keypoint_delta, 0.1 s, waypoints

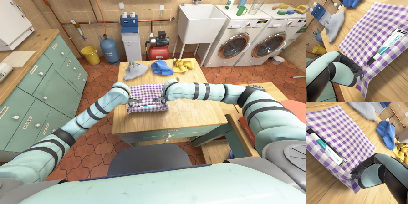R 69 535 318, 2 96 -27, -9 27 96, 0, tips 15 41 101, 19 46 106, 7 44 105. L -126 535 299, 3 96 -27, 9 -27 -96, 0, tips 16 -40 101, 18 -48 106, 6 -41 103. Base. Head -6 54. Camera 1425, 1 85 53, 100 -1 0

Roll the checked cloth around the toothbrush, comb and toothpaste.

R500501501t503526483i496476486m497488493 L500500501t502475484i499524487m499507496 E500499
